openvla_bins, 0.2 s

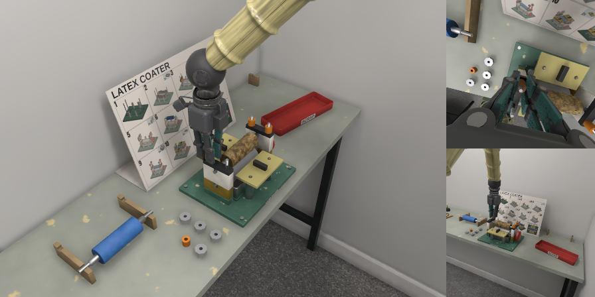R -35 9 992, 0 77 64, 60 -51 61, 15. Base. Camera 792, 0 -77 -63

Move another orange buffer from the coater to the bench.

128 115 118 128 128 128 0 128 128 128
